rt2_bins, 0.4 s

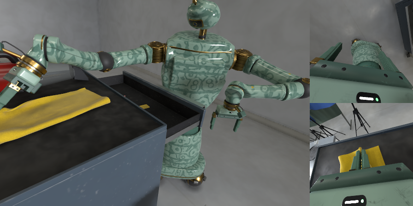R 731 -616 1010, 68 -37 -63, -59 -79 -18, 4. L 360 149 774, 0 0 -100, 0 -100 0, 110. Camera 1074 -196 1241, -89 -2 -45, -6 100 8

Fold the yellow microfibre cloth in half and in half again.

0 125 120 127 128 128 128 251 128 128 128 128 128 128 0
